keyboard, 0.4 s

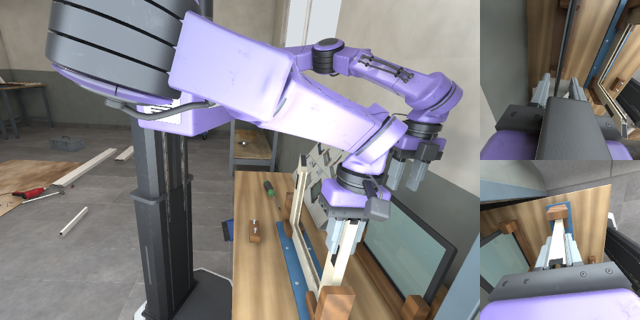R 201 292 345, 0 100 0, -100 0 -2, 22. L 409 242 509, 0 100 -1, -100 0 -1, 40. Base. Camera 496, 2 37 93, 100 -5 0

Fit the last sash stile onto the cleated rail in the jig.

R> x22
